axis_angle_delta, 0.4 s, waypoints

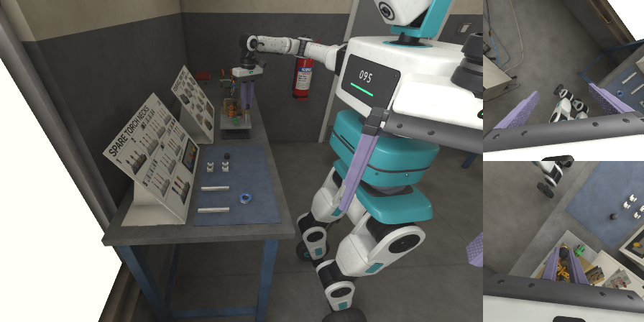R 380 -435 158, 1 0 -100, 90 43 0, 22. L 306 378 323, 0 0 -100, 76 -65 0, 128. Base. Camera 532 523 542, -11 -80 -59, -99 13 1

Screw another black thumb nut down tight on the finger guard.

right position: 0.1 0.1 -0.5; gripper: 1.4
left rotation: 0.30 -0.15 -0.94 0.1
base: 0.0 0.0 0.0
